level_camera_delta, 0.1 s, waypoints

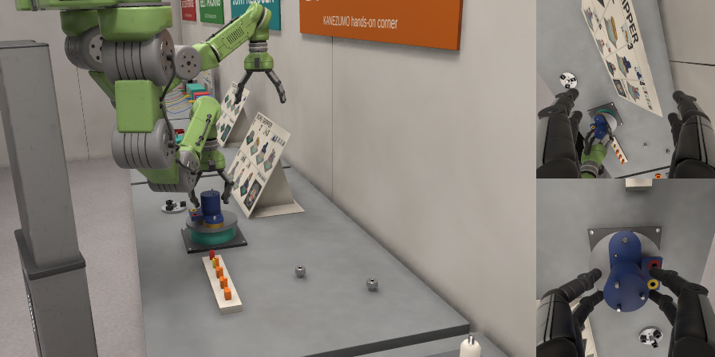R -184 523 1485, -1 100 0, -97 -1 -25, 66, tips 18 -41 146, 18 41 147, -18 41 147, -18 -40 147. L -35 282 1762, 0 100 0, 99 0 -12, 126, tips 18 74 147, 18 -74 147, -18 -74 147, -18 74 147. Base. Camera 645, -1 30 95, 100 3 0

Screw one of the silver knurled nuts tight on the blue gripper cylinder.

R501464501500501500499t500501500i500500500m500500500r500500500 L500500500500500500500 B500500500
